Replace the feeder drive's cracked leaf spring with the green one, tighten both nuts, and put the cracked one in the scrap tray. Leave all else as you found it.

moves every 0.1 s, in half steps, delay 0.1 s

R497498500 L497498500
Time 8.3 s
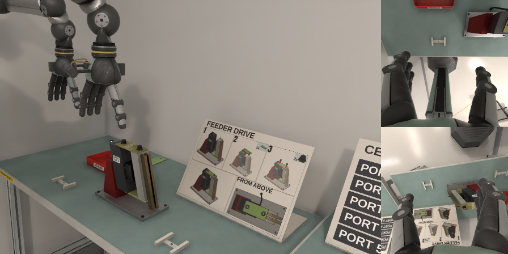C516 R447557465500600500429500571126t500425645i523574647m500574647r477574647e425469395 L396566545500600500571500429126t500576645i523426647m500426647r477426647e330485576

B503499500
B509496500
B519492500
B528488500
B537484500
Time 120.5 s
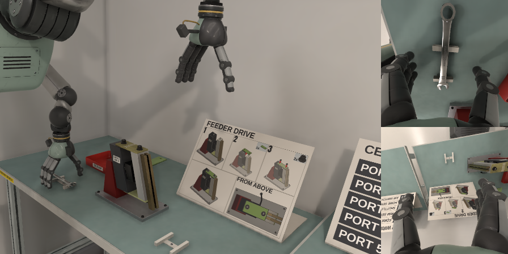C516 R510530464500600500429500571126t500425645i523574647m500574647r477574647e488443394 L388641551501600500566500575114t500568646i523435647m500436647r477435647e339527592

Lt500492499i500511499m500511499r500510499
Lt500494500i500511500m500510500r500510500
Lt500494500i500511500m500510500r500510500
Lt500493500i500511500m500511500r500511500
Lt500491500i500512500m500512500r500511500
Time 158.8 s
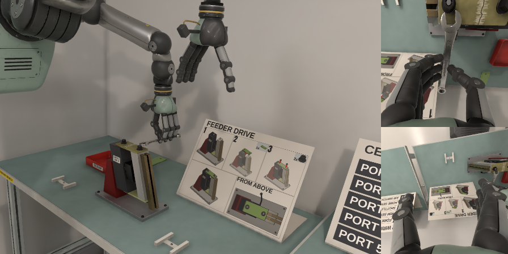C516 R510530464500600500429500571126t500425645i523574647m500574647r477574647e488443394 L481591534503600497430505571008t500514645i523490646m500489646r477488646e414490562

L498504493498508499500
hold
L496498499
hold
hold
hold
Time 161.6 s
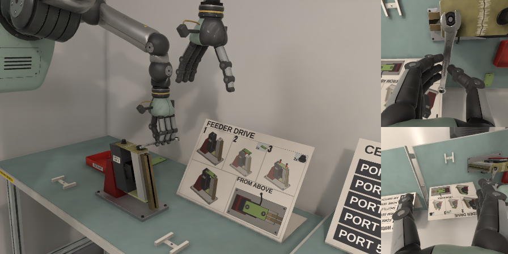C516 R510530464500600500429500571126t500425645i523574647m500574647r477574647e488443394 L479592529504600496433505574008t500514645i523490646m500489646r477488646e415490561

L492498504502492501500m500507497
L492498504500492500500
L492498504500492500500
L490498503500492500500
L490498503500492500500
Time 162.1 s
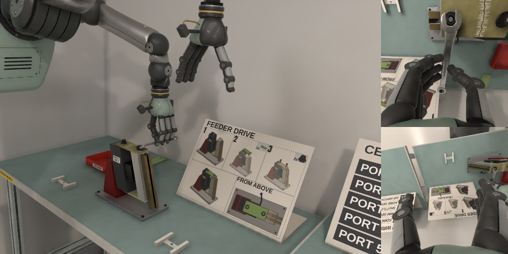C516 R510530464500600500429500571126t500425645i523574647m500574647r477574647e488443394 L479592530503600497429505570008t500514645i523490646m500489646r477488646e414490561

L492498504500494500500e499496502
hold
hold
L494496501
hold
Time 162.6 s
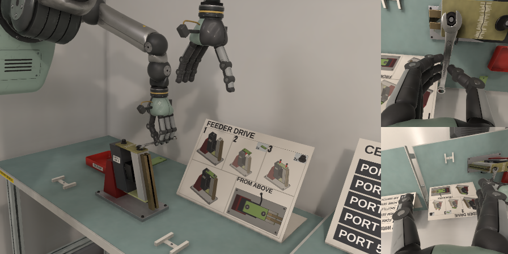C516 R510530464500600500429500571126t500425645i523574647m500574647r477574647e488443394 L478592530504600497426505567008t500514645i523490646m500488646r477487646e414490562

L490498503500492500500
L488498506500486500500
L484498508500484500500
L483498509500482500500
L483498509500482500500
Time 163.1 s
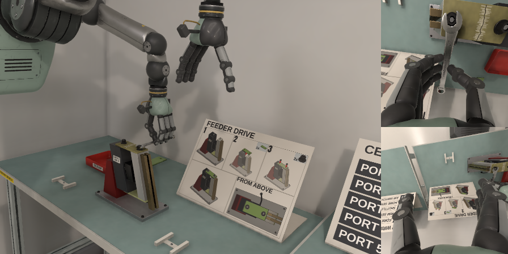C516 R510530464500600500429500571126t500425645i523574647m500574647r477574647e488443394 L477592531504600498421505561008t500514645i523490646m500488646r477487646e413490564

L484498508500484500500
L485496506500484500500
L482496507500482500500
L482498507500482500500
L484500508500484500500
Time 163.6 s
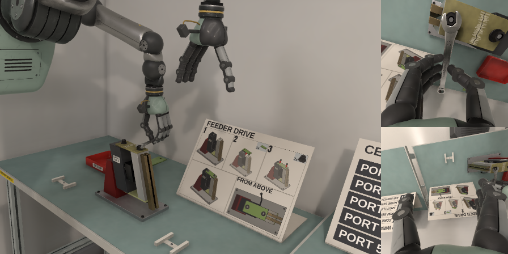C516 R510530464500600500429500571126t500425645i523574647m500574647r477574647e488443394 L474592533504600498412505547008t500514645i523490646m500488646r477487646e410491567

L484500505500484500500
L482498504500484500500
hold
hold
hold
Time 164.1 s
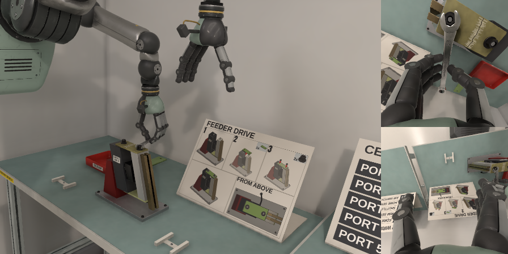C516 R510530464500600500429500571126t500425645i523574647m500574647r477574647e488443394 L471592535505600499406505535008t500514645i523489646m500488646r477488646e408492570

L490498500500492500500
L486498502500486500500
L483500502498484499500
L483500502498484499500
L484498501499484502500
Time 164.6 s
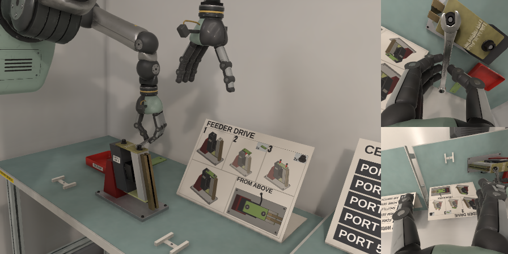C516 R510530464500600500429500571126t500425645i523574647m500574647r477574647e488443394 L469592535505600499404505526008t500514645i523490646m500488646r477488646e406493571

L484498501500484500500
L484500501500484500500
L484500501500484500500e496500505
L484498501500484500500
L482498501500482500500
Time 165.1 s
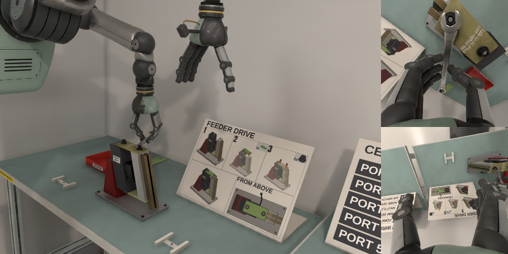C516 R510530464500600500429500571126t500425645i523574647m500574647r477574647e488443394 L466592536505600500401505511008t500514645i523490646m500488646r477488646e405494573

L480498500500482500500
L486500499500486500500
L490500500500490500500
L493498499
hold
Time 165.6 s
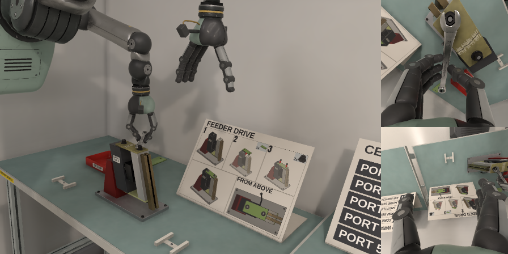C516 R510530464500600500429500571126t500425645i523574647m500574647r477574647e488443394 L463592536505600500400505497008t500514645i523490646m500488646r477488646e403495575

hold
hold
L496498502
L495498506
L494498511
L495498514
